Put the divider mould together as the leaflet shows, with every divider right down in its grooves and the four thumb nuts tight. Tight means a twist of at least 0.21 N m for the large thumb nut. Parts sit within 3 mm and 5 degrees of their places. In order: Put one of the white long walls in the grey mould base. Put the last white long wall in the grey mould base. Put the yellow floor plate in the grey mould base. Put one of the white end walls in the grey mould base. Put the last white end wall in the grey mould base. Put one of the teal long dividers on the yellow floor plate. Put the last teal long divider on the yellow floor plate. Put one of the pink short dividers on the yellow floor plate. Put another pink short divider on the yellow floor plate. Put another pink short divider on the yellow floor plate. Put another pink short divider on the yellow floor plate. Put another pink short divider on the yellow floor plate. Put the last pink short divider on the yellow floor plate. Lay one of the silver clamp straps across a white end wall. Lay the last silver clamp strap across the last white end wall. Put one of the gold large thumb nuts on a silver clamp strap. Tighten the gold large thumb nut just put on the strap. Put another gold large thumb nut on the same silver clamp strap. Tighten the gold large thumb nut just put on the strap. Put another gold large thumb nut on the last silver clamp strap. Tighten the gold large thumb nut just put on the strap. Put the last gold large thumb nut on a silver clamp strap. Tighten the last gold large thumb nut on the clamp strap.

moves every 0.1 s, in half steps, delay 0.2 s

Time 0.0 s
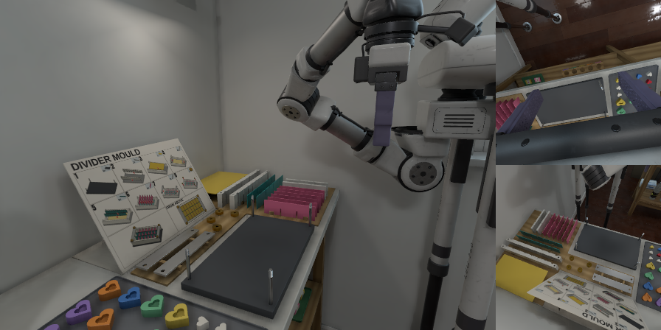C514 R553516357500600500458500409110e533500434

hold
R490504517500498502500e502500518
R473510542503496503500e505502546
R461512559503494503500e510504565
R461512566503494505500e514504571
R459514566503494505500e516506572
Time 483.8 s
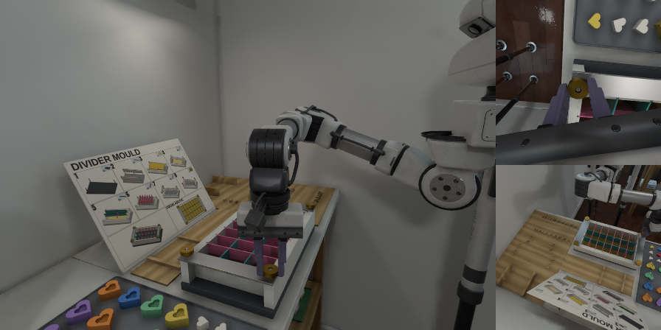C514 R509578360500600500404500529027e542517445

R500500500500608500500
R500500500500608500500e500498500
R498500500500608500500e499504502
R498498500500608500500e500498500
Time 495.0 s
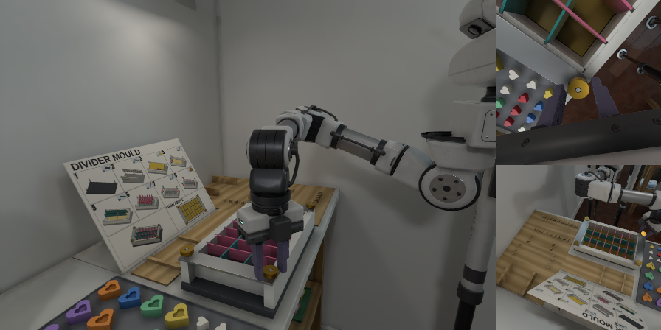C514 R509578361500600500581500559038e541520445

R500500500500392500500
R500500500500392502500
R500500500500392500500
R500500500500392500500e492532500
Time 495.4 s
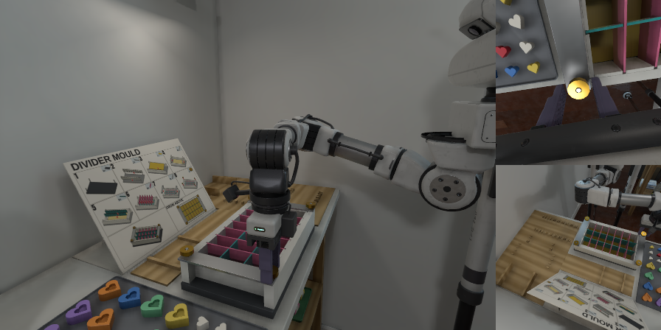C514 R509578361499600500517500598038e540526445

R500500500500392500500
R500500500500392500500
R500498500500392502500
R500500500500392500500
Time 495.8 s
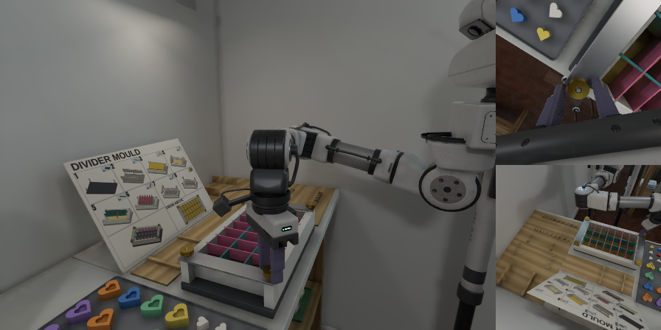C514 R509578360500600500444500583038e538532445

R502500500500392500500e500496500
R500500500500392500500
R502500500500392502500
R500502500500392500500
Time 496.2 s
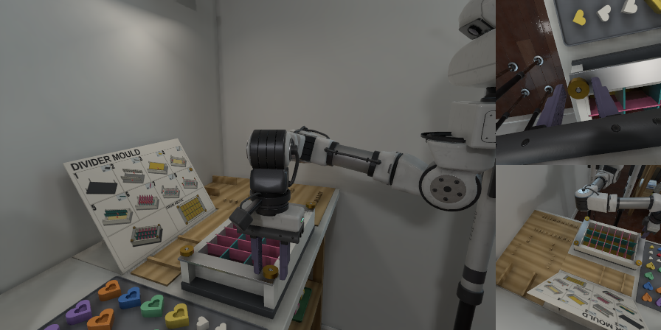C514 R509578360499600499402499520038e538533445

R500500500500392500500e502488500
R498500500500392500500
R500498502500392500500
R500502502500390500500
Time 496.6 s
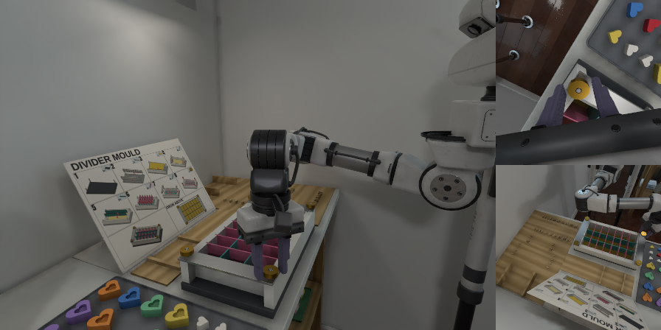C514 R509578360500600499416499446038e538533445

R500502500500390500500e502494500
R500500498502392501500e504478499
R500498498502392501500
R500498498500392500500
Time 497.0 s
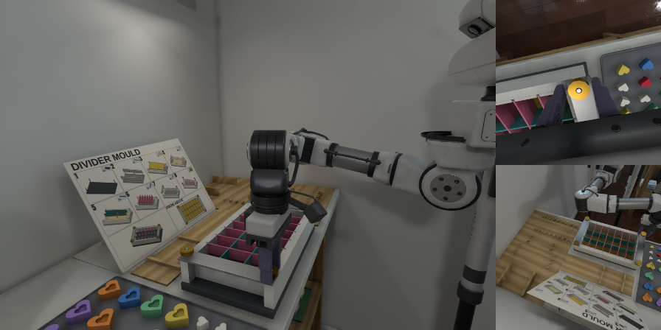C514 R509578360500600500477500403038e538533445

R500500500500392498500e500500500
R500500500500394500500e502486501
R500500500500398500500
R500500500500416500500
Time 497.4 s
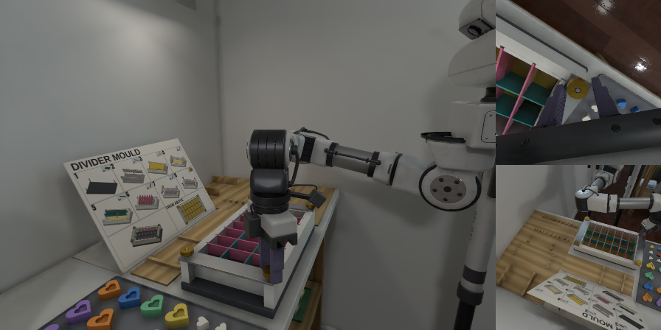C514 R509578360500600500551500414038e538533445

R498502500500438500500
R500500500500466500500
hold
R500500500500498500500
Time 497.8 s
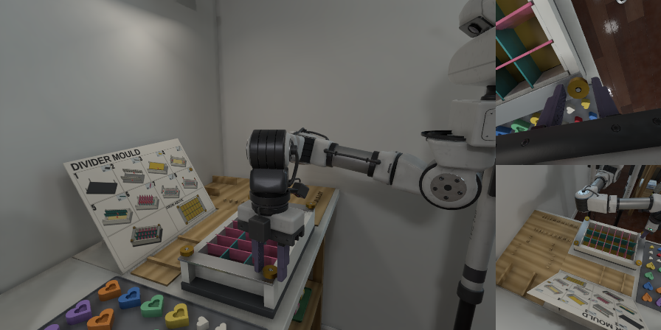C514 R509578360501600500584499446038e537535445

R500500500500500500492
hold
hold
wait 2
R500500500500500500492
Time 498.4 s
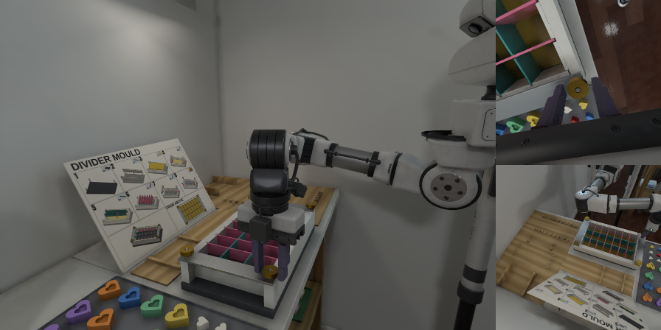C514 R509578360501600500585499447035e537535445

hold
hold
R500500500500504500500
R500500500500520500492
